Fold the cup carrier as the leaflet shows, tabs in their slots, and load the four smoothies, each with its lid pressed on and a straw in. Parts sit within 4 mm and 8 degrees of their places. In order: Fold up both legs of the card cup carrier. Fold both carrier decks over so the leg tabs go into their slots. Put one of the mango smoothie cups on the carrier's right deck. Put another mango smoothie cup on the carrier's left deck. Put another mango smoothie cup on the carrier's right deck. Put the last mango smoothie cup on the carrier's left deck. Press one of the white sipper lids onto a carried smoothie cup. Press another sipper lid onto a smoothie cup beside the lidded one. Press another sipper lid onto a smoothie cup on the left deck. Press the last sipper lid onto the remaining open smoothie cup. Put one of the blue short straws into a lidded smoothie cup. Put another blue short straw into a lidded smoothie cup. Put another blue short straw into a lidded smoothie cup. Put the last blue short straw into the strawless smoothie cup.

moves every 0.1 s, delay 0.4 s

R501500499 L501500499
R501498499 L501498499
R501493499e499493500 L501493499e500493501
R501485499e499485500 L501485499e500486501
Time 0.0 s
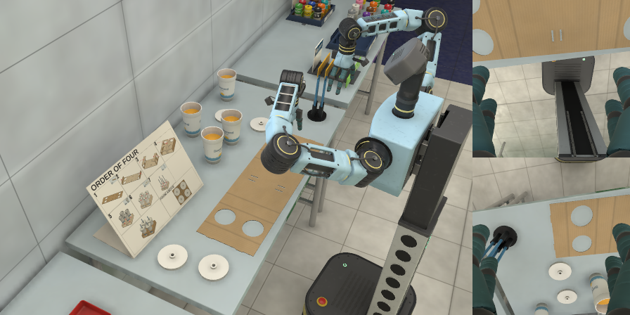C541 R602746645500600500443500418112t519434631i519566631m481566631r481434631e678690658 L545757577500600500556500583112t519566631i519434631m481434631r481566631e533715502

R501477499e499477500 L501477499e500478501
R501470499e499472499 L501470499e500473501
R501466499e499470499 L501466499e500470501
R501465499e499469499 L501465499e500469501
R501467499e499470500 L501467500e500469501
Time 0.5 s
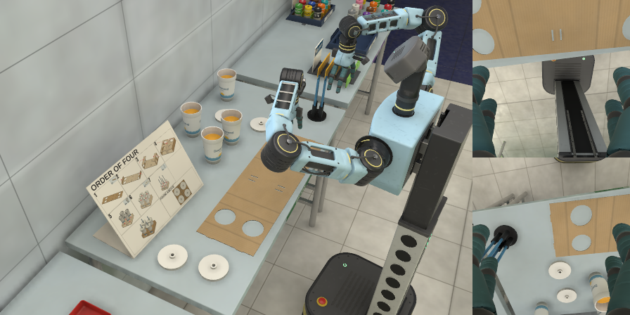C541 R602744645500600500443500418112t519434631i519566631m481566631r481434631e678689657 L545755577500600500556500583112t519566631i519434631m481434631r481566631e533714502

R501469500e499470500 L501469500e500470501
R501470500e499471500 L501470499e500471501
R501471500e499471500 L500471499e500472500
R501472499e499471500 L500471499e500472500
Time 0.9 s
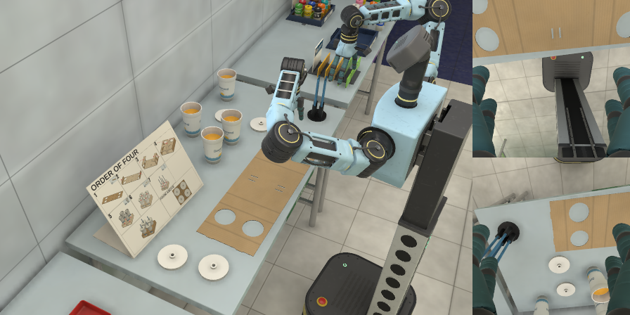C541 R602734645500600500443500418112t519434631i519566631m481566631r481434631e678680657 L545745577500600500557500582112t519566631i519434631m481434631r481566631e533705503

R501471499e499471500 L501471499e500472500
R501471499e499471500 L501471499e500472501
R501471499e499471500 L501472499e500472501
R501472499e499472501 L501473499e500472500
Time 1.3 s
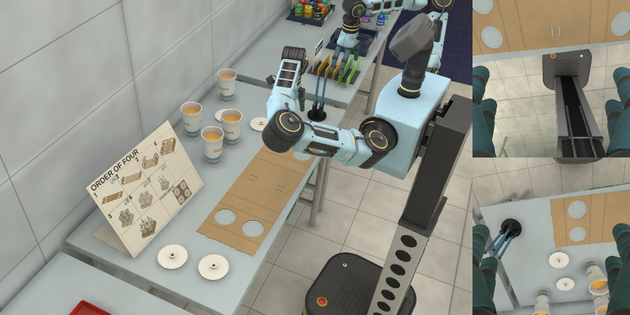C541 R603724646500600500443500418112t519434631i519566631m481566631r481434631e678671657 L545735577500600500557500582112t519566631i519434631m481434631r481566631e533696503

R501475499e498472501 L501475499e499473500
R501480499e498475502 L501480499e499476500
L501487499
hold
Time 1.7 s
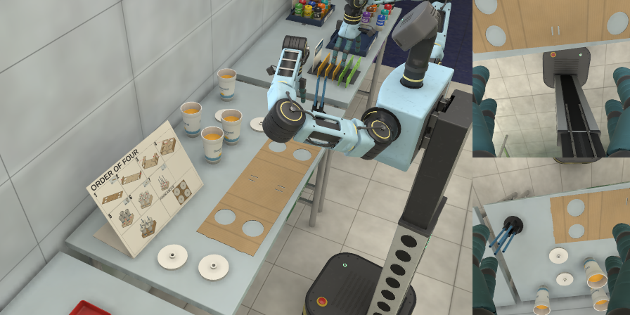C541 R603715645500600500443500418112t519434631i519566631m481566631r481434631e678662657 L545727577500600500556500583112t519566631i519434631m481434631r481566631e533687503

hold
hold
hold
B502502502
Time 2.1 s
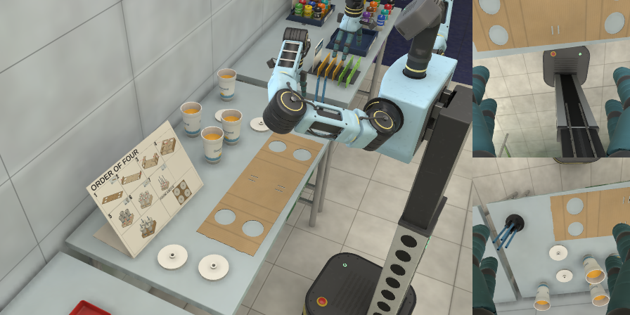C541 R603710645500600500443500418112t519434631i519566631m481566631r481434631e678654657 L545721577500600500556500583112t519566631i519434631m481434631r481566631e533679502

B510510507
B522522515
B531533522
B536538527
B536537526
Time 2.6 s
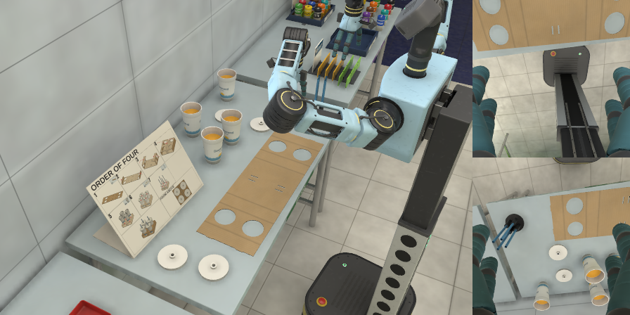C541 R602710645500600500443500418112t519434631i519566631m481566631r481434631e678654658 L545720576500600500556500583112t519566631i519434631m481434631r481566631e533679502

B531531522
B520521515
B508509507
hold
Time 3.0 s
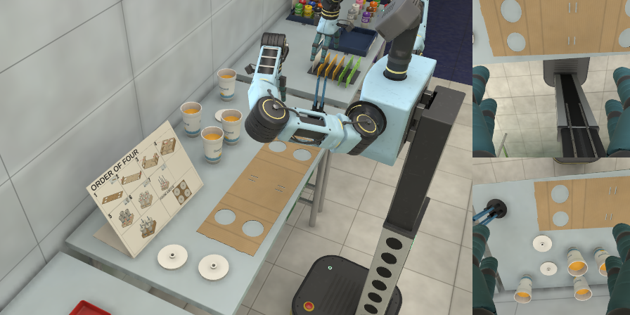C541 R576710638500600500449500414112t519434631i519566631m481566631r481434631e655653655 L524721565500600500551500586112t519566631i519434631m481434631r481566631e520679492

hold
hold
hold
hold
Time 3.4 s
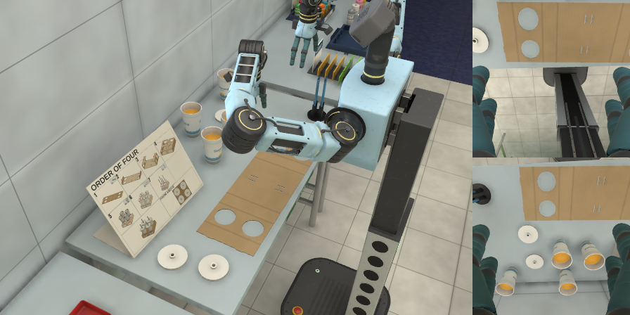C541 R563710633500600500452500412112t519434631i519566631m481566631r481434631e639654654 L513721558501600500548500588112t519566631i519434631m481434631r481566631e510678484

hold
hold
hold
R504499500
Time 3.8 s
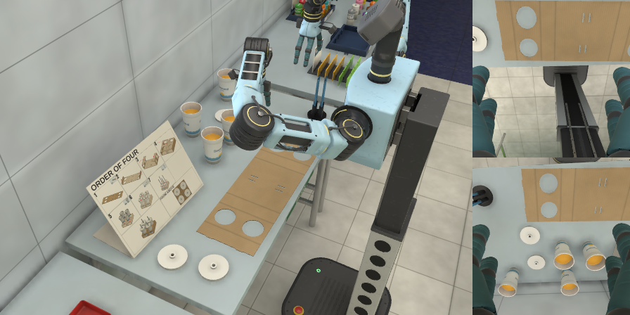C541 R564710634500600500452500412112t519434631i519566631m481566631r481434631e638654654 L514721560500600500548500588112t519566631i519434631m481434631r481566631e510679484

hold
hold
hold
L500500498500498500500
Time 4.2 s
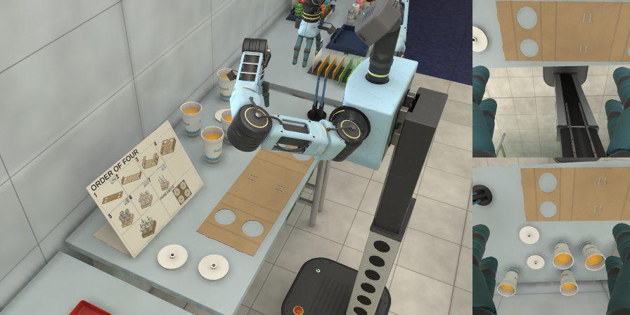C541 R565709633500600500452500412112t519434631i519566631m481566631r481434631e638654654 L515720559500600500547500588112t519566631i519434631m481434631r481566631e510679484

L499502495500490500500
L495505491500480500500
L489509485500466500500
L485513480500455500500
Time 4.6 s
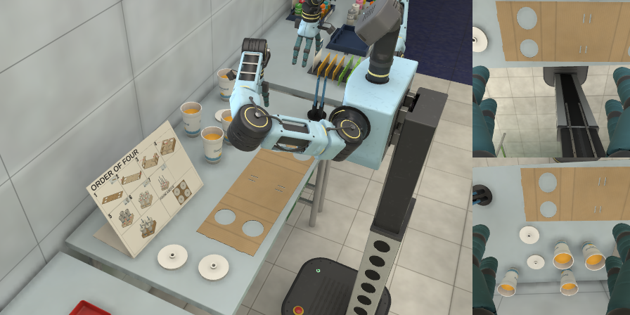C541 R564710634500600500452500412112t519434631i519566631m481566631r481434631e638654654 L514721559500600500547500588112t519566631i519434631m481434631r481566631e510679484

L482515476500447500500
L482516474500443500500e507507476
L483517473500442500500e508508476
L484517473499441501500e509506477
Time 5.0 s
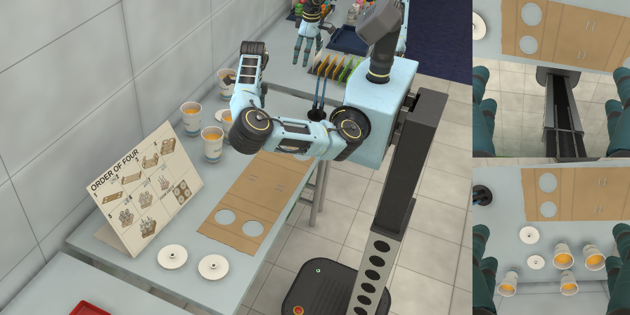C541 R564709634500600500452500412112t519434631i519566631m481566631r481434631e638654654 L512722557500600500526500597112t519566631i519434631m481434631r481566631e510679482

L484517473499441501500
L485516473499440500500
L485517472500440500500
L486517472500440500500
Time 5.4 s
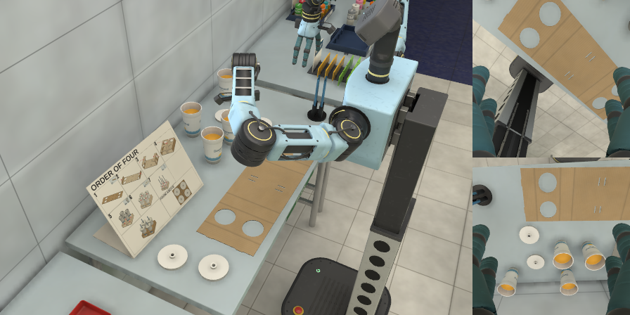C541 R564709633500600500452500412112t519434631i519566631m481566631r481434631e638653654 L506728549501600501466500594112t519566631i519434631m481434631r481566631e512682474

L487517471500440501500
L488517471499440500500
L489517470499441500500
L490517470499441500500e514509480
